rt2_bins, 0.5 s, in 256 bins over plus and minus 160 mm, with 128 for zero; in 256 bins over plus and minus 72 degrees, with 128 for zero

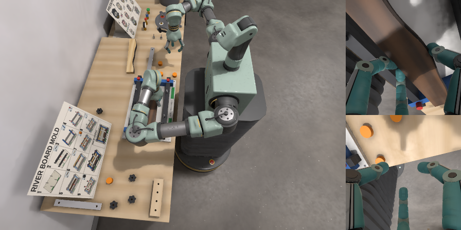R 293 -357 165, 0 0 -100, -72 -70 0, 56, tips 0 -36 146, 31 18 147, -31 18 146. L 377 3 85, 2 -1 -100, 100 -7 3, 41, tips 0 51 146, 6 -15 141, -13 -14 142. Base. Camera 228 521 1002, 4 -43 -90, -100 -7 -1

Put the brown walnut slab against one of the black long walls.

0 128 128 128 128 128 128 155 128 128 128 128 128 128 128 128 128 127 129 126 128 127 127 207 128 128 128 128 128 128 128 128 128 128 128 128
